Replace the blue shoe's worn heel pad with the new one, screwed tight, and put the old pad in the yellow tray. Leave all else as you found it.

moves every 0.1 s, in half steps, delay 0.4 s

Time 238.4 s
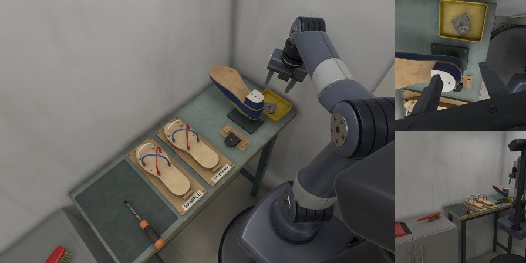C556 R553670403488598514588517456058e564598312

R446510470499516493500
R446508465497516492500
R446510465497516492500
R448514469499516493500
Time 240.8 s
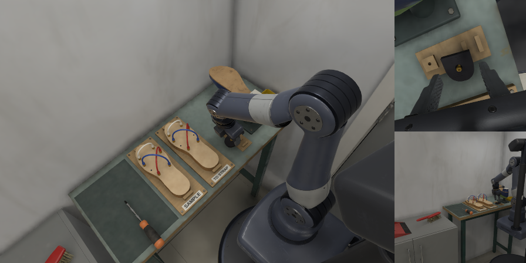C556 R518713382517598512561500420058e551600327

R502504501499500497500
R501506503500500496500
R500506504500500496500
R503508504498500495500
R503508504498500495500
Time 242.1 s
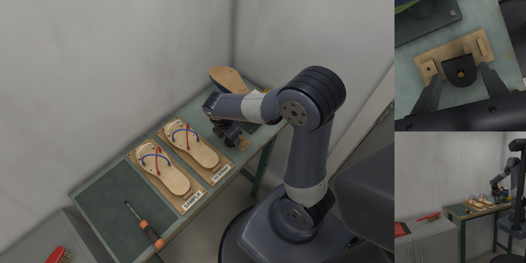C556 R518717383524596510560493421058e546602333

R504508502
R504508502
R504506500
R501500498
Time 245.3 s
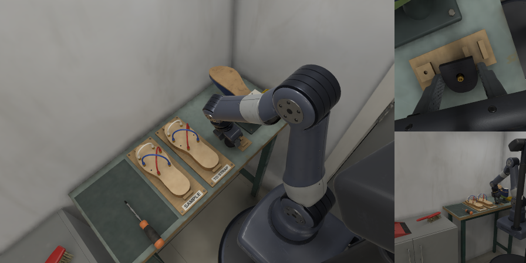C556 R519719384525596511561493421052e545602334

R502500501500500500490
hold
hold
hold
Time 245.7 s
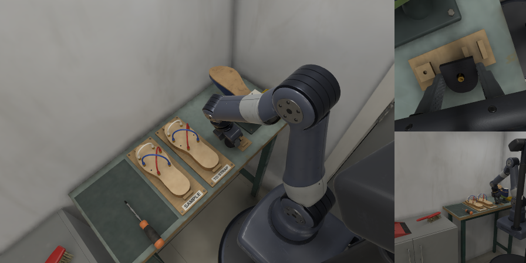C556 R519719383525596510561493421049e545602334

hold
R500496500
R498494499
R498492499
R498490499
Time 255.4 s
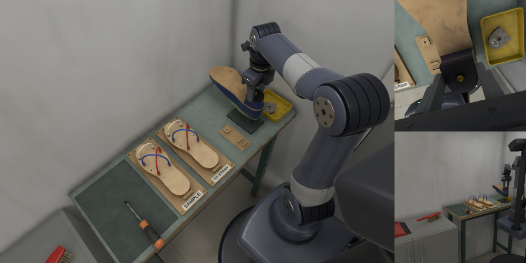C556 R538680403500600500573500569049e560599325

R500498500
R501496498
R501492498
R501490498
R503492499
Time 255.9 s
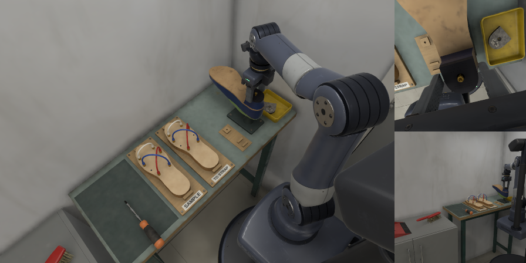C556 R538681403500600500573500569056e560599325

hold
hold
hold
R500498500500500500462
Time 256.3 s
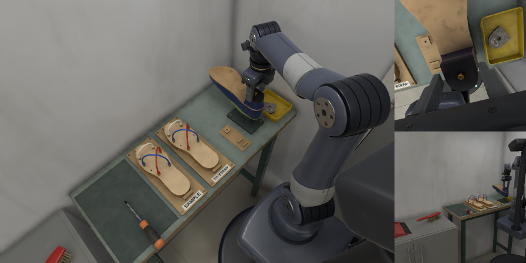C556 R538679403500600500573500569056e561599324

R500496500
hold
hold
hold
hold
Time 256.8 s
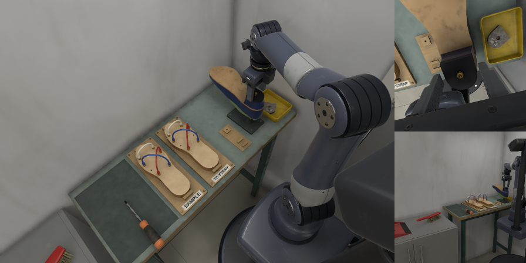C556 R539678403500600500573500569048e561599324

hold
R502500501500500500496
hold
R500498500500500500496
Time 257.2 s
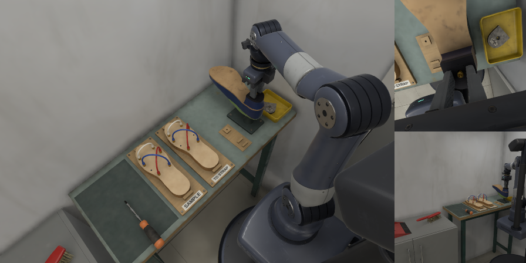C556 R539678403500600500573500569018e561599324

hold
R501500498500500500497
hold
hold
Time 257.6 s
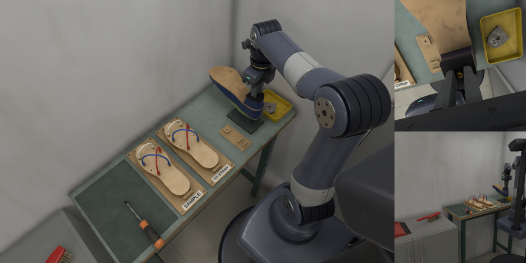C556 R539678403500600500573500569010e561599324

hold
hold
R500500500
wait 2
R500500500500508500500
R500500500500520500500
R500500500500528500500
R500500500500530500500
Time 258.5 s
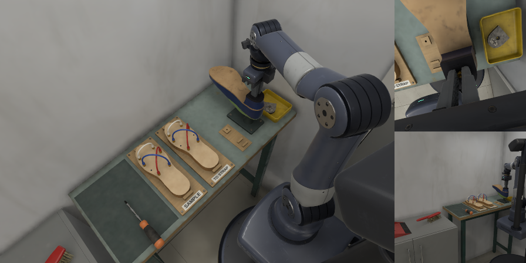C556 R539678403500600500573500569008e561599324

R500500500500530500500
R500500500500530500500
R500500500500530500500
R500500500500530500500
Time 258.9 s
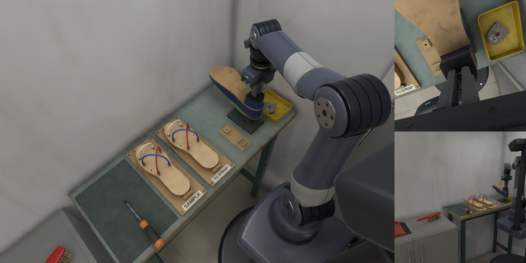C556 R539678403500600500581500559008e561599324

R500500500500530500500
R500500500499530502500
R500500500499530502500
R500500500500530500500
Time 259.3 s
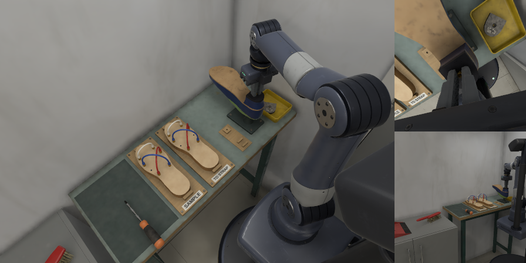C556 R539678403500600500593500536008e561599324

R500500500500530500500
R500500500500530500500
R500500500500530500500
R500500500500530500500
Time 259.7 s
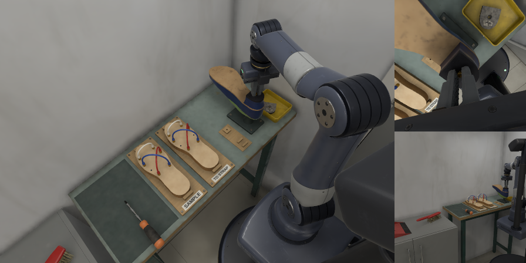C556 R539678403500600500599500514008e561599325

R500500500502530501500
R500500500502530501500
R500500500500522500500
R500500500500510500500
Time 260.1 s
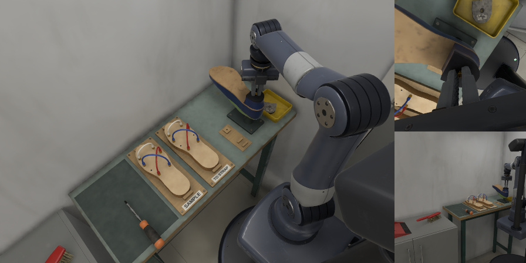C556 R539678403500600500600500490008e561599325

hold
hold
R500500500500518500500
R501500498500546500500
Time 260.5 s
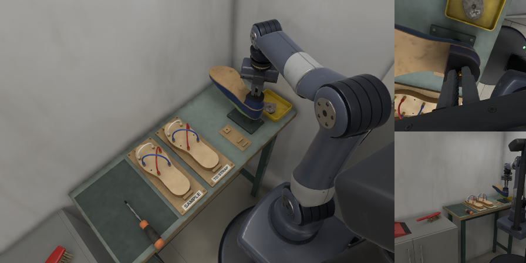C556 R539678403500600500596500472008e561599324

R501500498499566502500
R501500498499574502500
R500500500500574500500
R500500500498572499500
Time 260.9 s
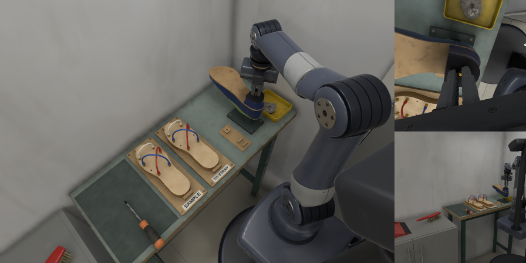C556 R539678403500600501592500462008e561599324

R500500500500572500500
R500500500500574500500
R500500500499572502500
R500500500499574502500
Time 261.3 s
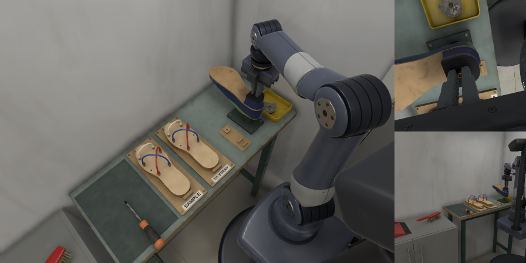C556 R539678403500600500559500419008e561599324

R500500500500574500500
R500500500500574500500
R500500500500574500500
R500500500500572500500
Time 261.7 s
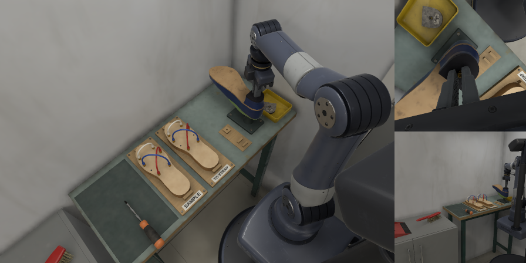C556 R539678403499600500508500400008e561599324

R500500500500572500500
R500500500500556500500
R500500500500528500500
hold
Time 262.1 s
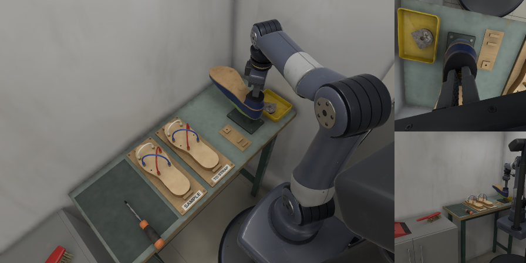C556 R539678403500600500459500409008e561599324

hold
R500500500500500500507
hold
hold
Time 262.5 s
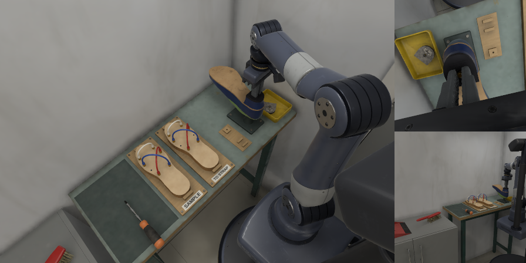C556 R539678403500600500427500432008e561599324

hold
hold
R500500500500474500500
R500500500500426500500
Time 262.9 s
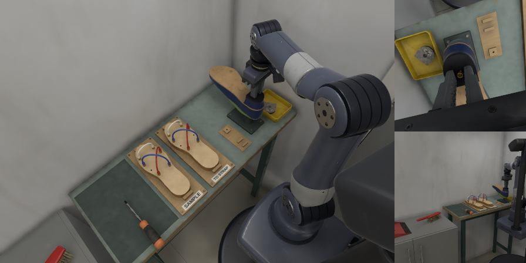C556 R539678403500600500427500432015e561599324

R503498499500392500500
R503498499500384500500
R500500500502382501500
R500500500502382501500
R500500500500380500500
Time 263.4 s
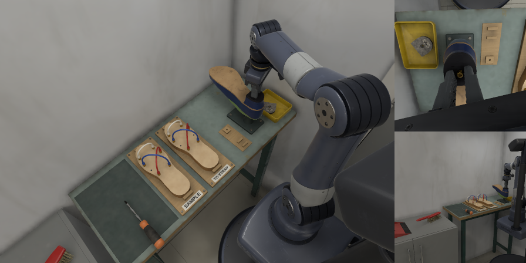C556 R539678403500600500467500406015e561599324

R500500500500382500500
R500500500500382500500
R500498500501382498500
R500498500501382498500
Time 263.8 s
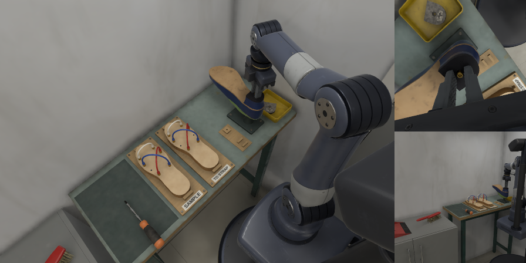C556 R539678403500600500553500415015e561599324

R501500498500382500500
R503500499500382500500
R502500501500382500500
R500500500500408500500
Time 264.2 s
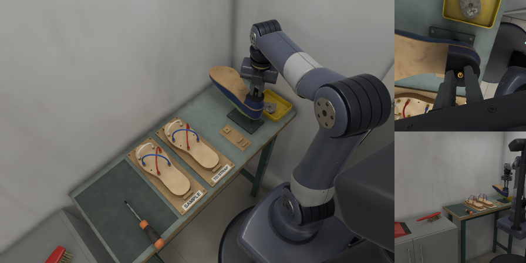C556 R538678403500600501599500488015e561599324

R500500500500454500500
hold
hold
hold
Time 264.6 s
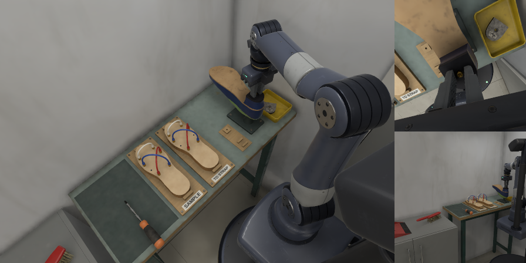C556 R539678403500600500580500560015e561599324

hold
R500500500500500500496
hold
R500498500500500500497
R500498500500500500497
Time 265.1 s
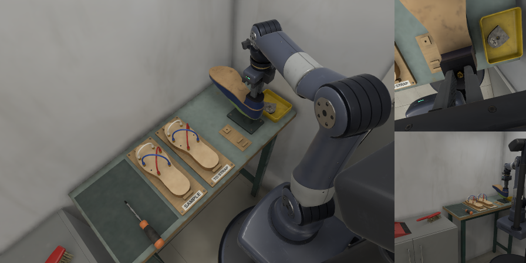C556 R539678403500600500573500568015e561599324

hold
R500500500500500500497
hold
hold
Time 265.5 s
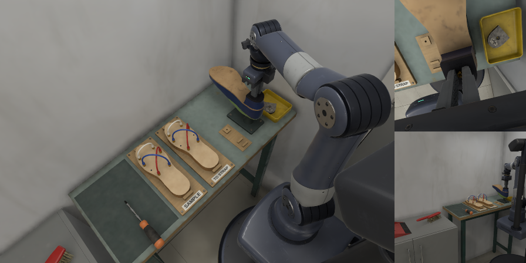C556 R539678403500600500573500569008e561599324

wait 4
R500500500500518500500
R500500500500550500500
R500500500500572500500
R500500500500578500500
R501500498500580500500
R501500498499578502500
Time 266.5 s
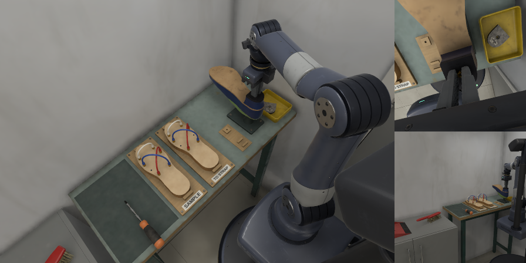C556 R539678403500600500580500560008e561599324

R501500498499578502500
R503500499500578500500
R503500499500578500500
R500500500500578500500
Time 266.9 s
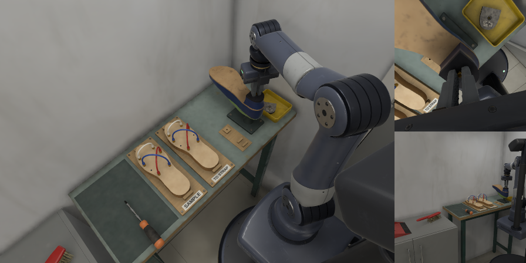C556 R539678403500600500600500505008e561599324

R500500500500578500500
R500500500500578500500
R500500500500578500500
R500500500500578500500
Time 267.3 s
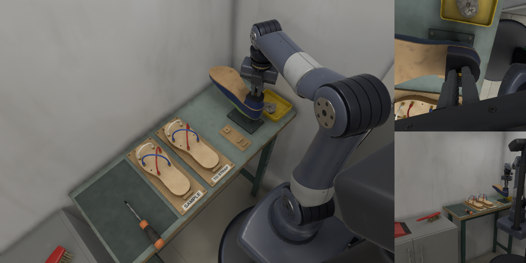C556 R539678403500600500586500449008e561599324

R500500500500580500500
R500500500500580500500
R500500500500578500500
R500500500499578502500
